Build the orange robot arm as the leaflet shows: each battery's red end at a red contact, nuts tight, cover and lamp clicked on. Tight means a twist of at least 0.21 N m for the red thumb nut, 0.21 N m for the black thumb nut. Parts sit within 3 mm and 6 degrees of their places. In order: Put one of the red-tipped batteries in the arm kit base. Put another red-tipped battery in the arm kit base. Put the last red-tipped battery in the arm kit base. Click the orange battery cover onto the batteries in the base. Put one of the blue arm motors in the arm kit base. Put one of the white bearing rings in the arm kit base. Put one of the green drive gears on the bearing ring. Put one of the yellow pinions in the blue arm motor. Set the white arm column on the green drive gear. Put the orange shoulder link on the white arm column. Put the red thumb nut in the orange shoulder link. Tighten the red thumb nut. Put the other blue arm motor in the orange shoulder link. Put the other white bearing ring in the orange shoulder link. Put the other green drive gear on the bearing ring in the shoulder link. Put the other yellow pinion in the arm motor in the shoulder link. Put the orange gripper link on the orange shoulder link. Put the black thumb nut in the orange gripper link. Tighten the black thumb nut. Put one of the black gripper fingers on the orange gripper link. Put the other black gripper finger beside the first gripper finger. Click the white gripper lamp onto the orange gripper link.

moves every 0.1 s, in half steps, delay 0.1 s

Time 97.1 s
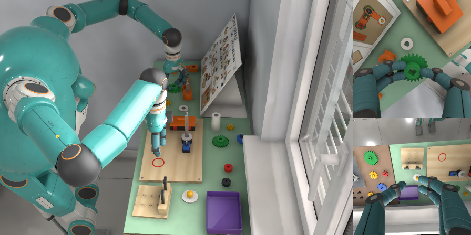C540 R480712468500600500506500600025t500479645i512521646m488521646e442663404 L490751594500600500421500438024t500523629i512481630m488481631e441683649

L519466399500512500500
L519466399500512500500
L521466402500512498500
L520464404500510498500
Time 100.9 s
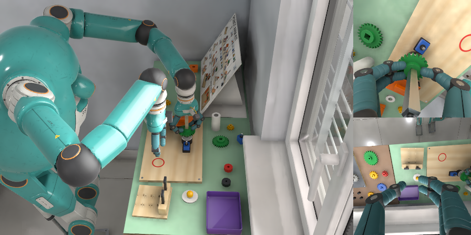C540 R480712468500600500506500600025t500479645i512521646m488521646e442663404 L502759539502600501411502455026t500524630i512481630m488481631e465692604

L491496531500498500500t500504500i500496499m500496499
L481494562t500504500i500493500m500493500
L473498586498496500500
L469506599498494502500t500501500
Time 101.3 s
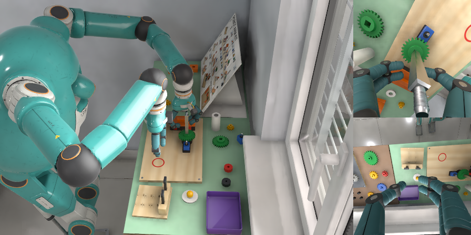C540 R480712468500600500506500600025t500479645i512521646m488521646e442663404 L499759548502600501411502454035t500528630i512476630m488475631e463692611

L469512603500494502500
L469512601500494502500
L467510603500494502500
L467508605500492502500
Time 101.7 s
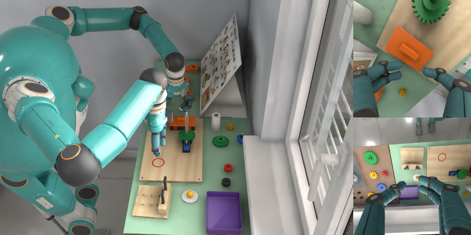C540 R480712468500600500506500600025t500479645i512521646m488521646e442663404 L492761571501600500413501450038t500529630i512473630m488473631e454691631

L469508603500492502500
L469512601500494502500
L470518589
L474524572500496500500
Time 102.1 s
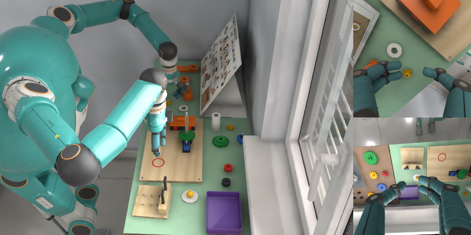C540 R480712468500600500506500600025t500479645i512521646m488521646e442663404 L485763593500600500416500446038t500529630i512473630m488473631e441687648

L485528549
L491530529
L497520514
hold
